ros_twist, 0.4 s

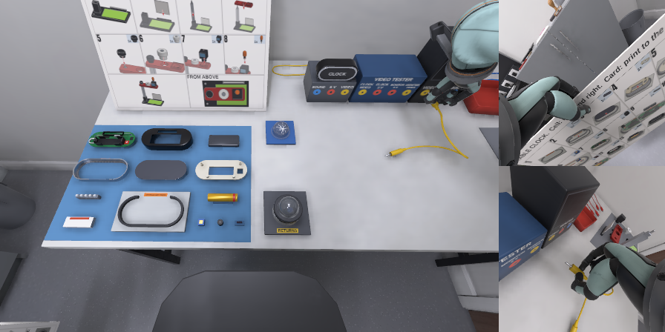R 547 -428 888, 9 14 -99, 4 -99 -14, 0, tips 15 30 90, 16 48 92, 6 38 52. L -127 631 731, -1 -1 -100, -1 -100 1, 0, tips 13 -38 103, 17 -47 104, 3 -47 104. Base. Head 0 49. Camera 179 0 1266, 48 0 -88, 0 -100 0

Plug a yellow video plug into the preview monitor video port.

right_twist: {linear: {x: 0.087, y: -0.004, z: -0.119}, angular: {x: 0.05, y: -0.01, z: -0.09}}
right_gripper: {position: 0.000}
right_thumb: {thumb_x: -0.003, thumb_y: 0.002, thumb_z: 0.001}
right_index: {index_x: 0.000, index_y: -0.005, index_z: -0.001}
right_middle: {middle_x: 0.000, middle_y: 0.000, middle_z: 0.000}
left_twist: {linear: {x: 0.000, y: 0.000, z: 0.000}, angular: {x: 0.00, y: 0.00, z: 0.00}}
left_gripper: {position: 0.000}
left_thumb: {thumb_x: 0.000, thumb_y: 0.000, thumb_z: 0.000}
left_index: {index_x: 0.000, index_y: 0.000, index_z: 0.000}
left_middle: {middle_x: 0.000, middle_y: 0.000, middle_z: 0.000}
cmd_vel: {linear: {x: 0.000, y: 0.000}, angular: {z: 0.000}}
head: {pan: 0.00, tilt: 0.00}
